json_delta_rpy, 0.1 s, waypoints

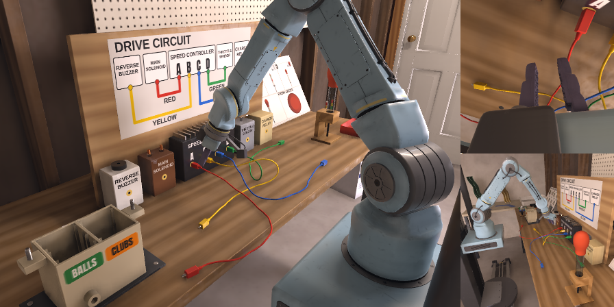R 582 -21 105, 37 20 -91, 50 -87 1, 24. Camera -63 600 523, 60 -69 -41, -75 -66 0

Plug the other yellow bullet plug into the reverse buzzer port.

{"arm": {"position": {"x": -42.3, "y": 24.6, "z": -5.3}, "rotation": {"roll": 0.5, "pitch": -0.1, "yaw": 20.0}}}
